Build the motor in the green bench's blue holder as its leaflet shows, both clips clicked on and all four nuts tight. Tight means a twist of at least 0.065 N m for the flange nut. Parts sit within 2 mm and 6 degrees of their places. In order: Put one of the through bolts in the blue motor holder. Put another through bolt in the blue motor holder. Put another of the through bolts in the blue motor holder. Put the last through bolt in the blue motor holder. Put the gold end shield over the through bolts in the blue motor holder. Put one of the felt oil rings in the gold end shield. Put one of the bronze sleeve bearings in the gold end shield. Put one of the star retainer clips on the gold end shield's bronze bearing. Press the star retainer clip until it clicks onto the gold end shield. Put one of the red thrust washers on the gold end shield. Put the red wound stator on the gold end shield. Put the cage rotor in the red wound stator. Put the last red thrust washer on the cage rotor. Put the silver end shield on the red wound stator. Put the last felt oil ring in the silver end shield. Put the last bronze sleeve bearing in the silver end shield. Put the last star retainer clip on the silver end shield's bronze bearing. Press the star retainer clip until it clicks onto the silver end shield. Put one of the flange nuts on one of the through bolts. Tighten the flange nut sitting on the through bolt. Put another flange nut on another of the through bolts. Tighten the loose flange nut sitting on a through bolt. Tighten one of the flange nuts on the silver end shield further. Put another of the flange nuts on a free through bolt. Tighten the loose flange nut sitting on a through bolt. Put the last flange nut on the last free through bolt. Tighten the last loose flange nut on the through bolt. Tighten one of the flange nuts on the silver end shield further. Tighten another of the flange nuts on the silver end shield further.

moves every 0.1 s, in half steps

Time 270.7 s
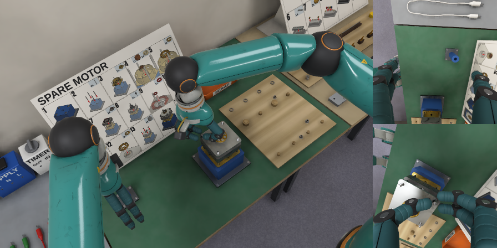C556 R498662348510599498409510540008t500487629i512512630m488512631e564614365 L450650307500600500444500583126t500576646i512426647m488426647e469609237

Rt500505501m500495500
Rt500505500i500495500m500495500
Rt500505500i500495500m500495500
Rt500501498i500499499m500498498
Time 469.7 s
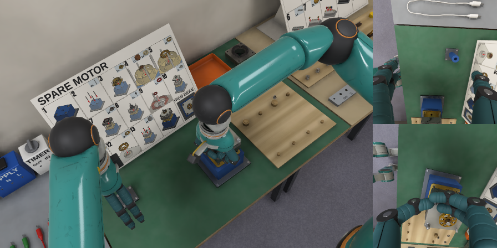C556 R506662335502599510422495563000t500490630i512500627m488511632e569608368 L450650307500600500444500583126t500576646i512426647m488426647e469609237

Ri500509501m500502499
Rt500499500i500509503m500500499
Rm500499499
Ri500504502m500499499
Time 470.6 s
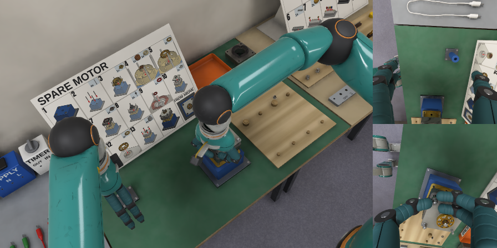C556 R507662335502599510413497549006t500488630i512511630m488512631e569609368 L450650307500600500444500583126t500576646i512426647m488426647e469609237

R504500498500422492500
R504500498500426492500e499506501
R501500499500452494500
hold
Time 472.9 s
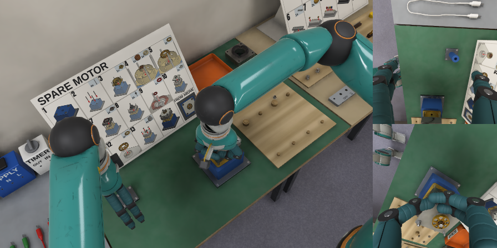C556 R507662335502599511408497538000t500492630i512499627m488510632e569610368 L450650307500600500444500583126t500576646i512426647m488426647e469609237

R496502502500534503500
R497502500499518501500t500519485i500492495m500479486
hold
R493498502t500517487i500491495m500490494
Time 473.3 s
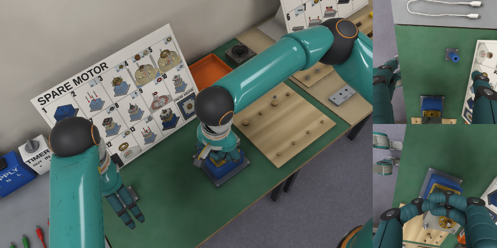C556 R508662335502599510414497552000t500495628i512499626m488500627e569609368 L451650307500600500444500583126t500576646i512426647m488426647e469609237

hold
hold
Rt500515489i500493496m500492495
Rt500507494i500500499m500499498
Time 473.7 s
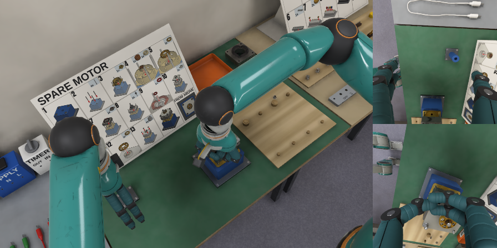C556 R507662335502599510414497552000t500496629i512499627m488499628e569609368 L451650307500600500444500583126t500576646i512426647m488426647e469609237

Rt500497499i500509503m500508502
Rt500492501i500513504m500512503
hold
Rt500495500m500508502
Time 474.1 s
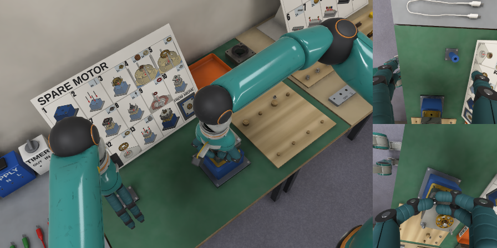C556 R507662335502599510415496552004t500488629i512510630m488509630e569609368 L450650308500600500444500583126t500576646i512426647m488426647e469609237

Rt500498500
hold
Rm500500501
Rm500499500
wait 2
R502476504t500499500i500502500m500501500
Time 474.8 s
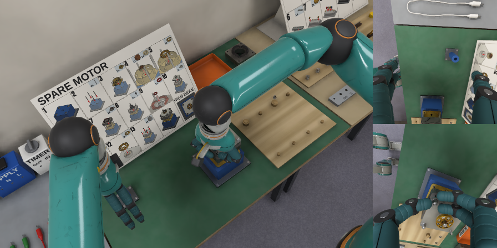C556 R507662335502599510415496552007t500487629i512511631m488511631e569609368 L450650307500600500444500583126t500576646i512426647m488426647e469609237

R508456512500506500500
R531462541499528501500i500501500
R555484571497548500500
R567496590497558500500e581496553
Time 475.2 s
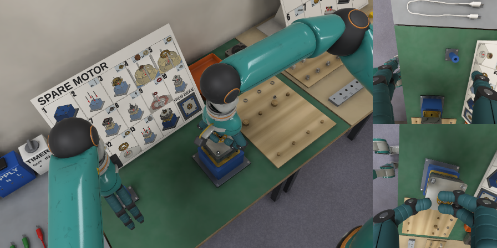C556 R513655343503600509426496567009t500486629i512513631m488512631e576606373 L450650307500600500444500583126t500576646i512426647m488426647e469609237

R569502591497560500500e585498549
R566514586496560502500e583506545
R564528584497560503500e584512541
R563542583499560501500
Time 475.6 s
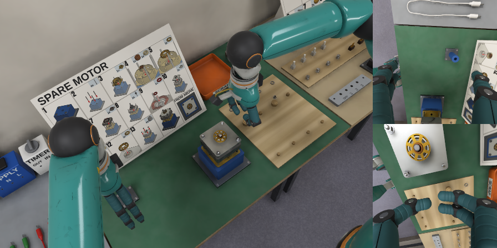C556 R527658362504600505463497593009t500486629i512513631m488513631e595607383 L450650307500600501444500583126t500576646i512426647m488426647e469609237

R561552579499560501500
R560554577499558504500
R560554577499558504500
R560554577500558503500
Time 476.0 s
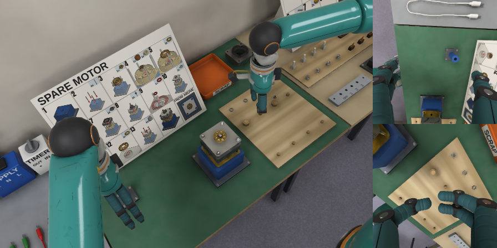C556 R540670380503600501507498600009t500486629i512513631m488513631e612613389 L450650307500600500444500583126t500576646i512426647m488426647e469609237

R560554577500558503500
R560554577500560503500e564514503
R558554576499558504500
R551546567499550504500
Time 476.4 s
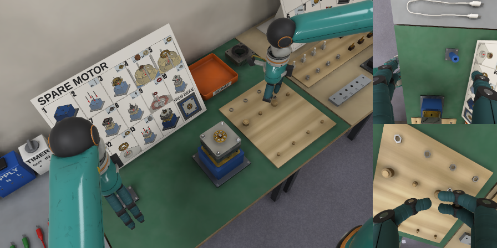C556 R553681396501600500550500587009t500486629i512513631m488513631e626617390 L450651307500600500444500583126t500576646i512426647m488426647e469609237

R541538553500540503500
R523522528501522501500
R508506509
hold
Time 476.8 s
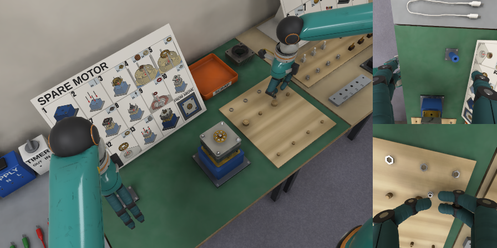C556 R558687404499600500565501576009t500486629i512513631m488513631e631619390 L450650307500600500444500583126t500576646i512426647m488426647e469609237

hold
R491498498
R486496498501500499500
R489496498
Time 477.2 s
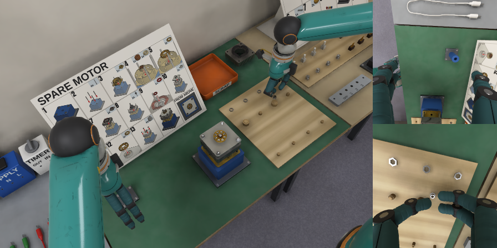C556 R556686403500600500565500576009t500486629i512513631m488513631e630619390 L450650307500600500444500583126t500576646i512426647m488426647e469609237

hold
hold
hold
R499510499
R498520496
